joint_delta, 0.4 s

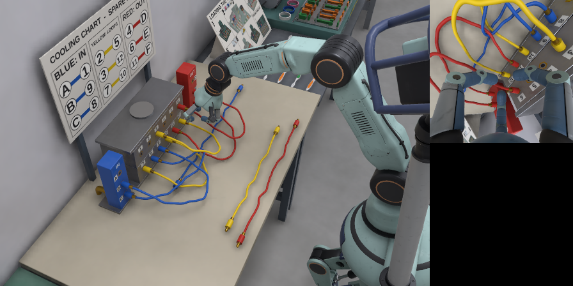R joints 7 23 88 7 38 -14, 603 -63 1006, 37 1 -93, 93 3 37, 34, tips 0 -15 132, 26 15 133, -25 15 133. Torso joints 240. Base. Camera 89 896 2014, 30 -63 -72, -91 -42 -1

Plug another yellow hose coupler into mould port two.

R461406653606484219484t500497501i491494499m509494499 B500500500
